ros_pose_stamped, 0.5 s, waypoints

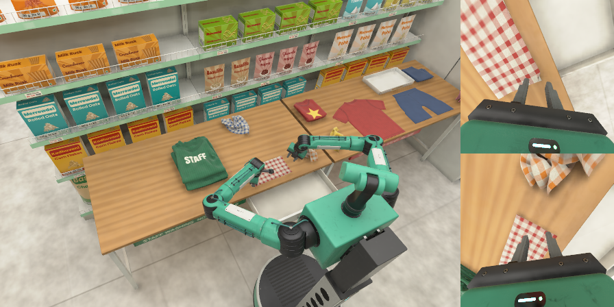R 630 -194 896, 25 2 -97, -79 -57 -21, 36. L 587 98 849, 10 -9 -99, -79 59 -13, 35. Base. Camera -235 720 2359, 56 -30 -77, -43 -90 4
right_pose: {position: {x: 0.6300, y: -0.1939, z: 0.8957}, orientation: {x: -0.880, y: 0.459, z: -0.106, w: 0.065}}
right_gripper: {position: 0.0361}
left_pose: {position: {x: 0.5872, y: 0.0980, z: 0.8494}, orientation: {x: -0.447, y: 0.892, z: -0.063, w: 0.023}}
left_gripper: {position: 0.0350}
base: {forward: 0.0000, left: 0.0000, turn_left: 0.000}

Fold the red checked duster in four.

right_pose: {position: {x: 0.6588, y: -0.1918, z: 0.8940}, orientation: {x: -0.947, y: 0.311, z: -0.063, w: 0.042}}
left_pose: {position: {x: 0.5873, y: 0.0990, z: 0.8403}, orientation: {x: -0.421, y: 0.907, z: -0.032, w: 0.014}}
base: {forward: -0.0001, left: -0.0001, turn_left: 0.000}
